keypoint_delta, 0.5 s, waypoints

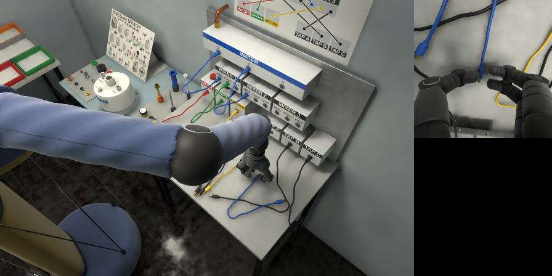R 135 1120 631, 4 100 6, -82 0 57, 16, tips 0 -20 158, 15 19 160, -15 19 160. Base. Camera 1961, -5 80 60, 100 6 0

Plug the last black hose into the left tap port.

R478475492484501518493500492t500503498i500496498m500496498 B500500500
